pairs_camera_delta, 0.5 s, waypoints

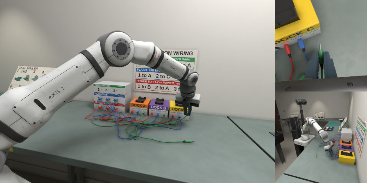R 270 115 762, 19 81 56, 86 14 -48, 10. Base. Camera 324, 4 -98 -20

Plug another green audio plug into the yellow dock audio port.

position x=+3 y=+34 z=+25 rotation rx=+0.6 ry=-16.0 rz=-3.0 grip=-10 | base forward=+0 left=+0 turn_left=+0.0
